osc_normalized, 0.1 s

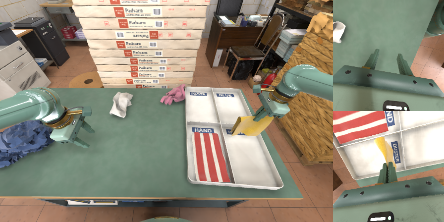R 491 -389 1003, 3 14 -99, 100 -7 2, 3. L 391 302 1002, 8 -18 -98, -100 0 -8, 50. Base. Head 0 48. Camera 119 0 1459, 67 0 -74, 0 -100 0

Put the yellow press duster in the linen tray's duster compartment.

[0.012, 0.001, -0.061, 0.003, -0.015, -0.001, 0.96, 0.000, 0.000, 0.000, 0.000, 0.000, 0.000, 0.08, 0.000, 0.000, 0.000, 0.000, 0.000]
